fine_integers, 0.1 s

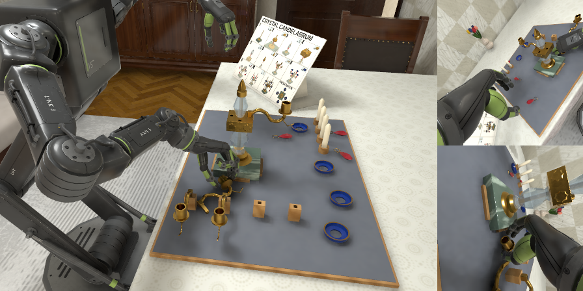R 464 -137 41, 40 -30 -87, 72 68 10, 37, tips 15 20 124, 23 72 125, 6 73 125, -10 40 66, -21 39 60. L 402 198 298, 0 0 -100, -91 42 0, 47, tips 15 -16 124, 24 -77 126, 6 -78 125, -10 -40 66, -21 -39 60. Base. Camera 549 -860 616, -11 83 -54, 99 14 1
46429,-13735,4072,10701,24017,-1503,3741,1495,2011,12414,2318,7211,12497,601,7293,12499,-980,4023,6647,-2141,3908,5983,40163,19834,29812,-16921,26441,-14,4669,1492,-1574,12436,2363,-7724,12559,597,-7762,12495,-999,-3994,6601,-2102,-3866,5967,0,0,0

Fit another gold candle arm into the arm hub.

46429,-13823,3845,10707,24037,-1584,3799,1510,1990,12414,2364,7297,12514,604,7310,12502,-985,4024,6651,-2101,3972,5933,40258,19835,29772,-16923,26447,-5,4698,1484,-1530,12431,2381,-7768,12531,535,-7746,12495,-1004,-3989,6588,-2079,-3860,5973,3,-3,1
